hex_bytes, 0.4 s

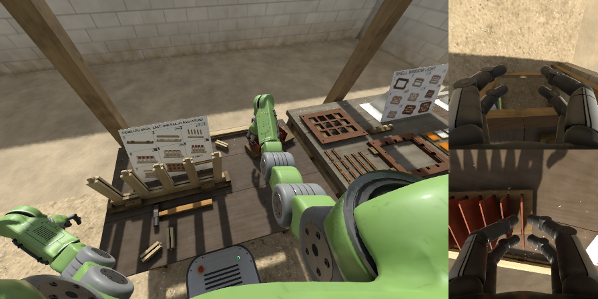R 176 688 584, 0 100 0, -87 0 -50, 12, tips 18 -14 146, 18 14 147, -18 14 147, -18 -14 147. L -677 783 134, -13 99 6, -25 -9 97, 50, tips 18 33 147, 18 -33 146, -18 -33 146, -18 33 147. Base. Head -14 53. Camera 1539, 0 80 60, 100 0 0

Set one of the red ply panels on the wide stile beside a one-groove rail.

7FE80387F800800800E848008008008008008008008008008008008008008008008008008009A7800800800800800800800800800800800800800800800800800
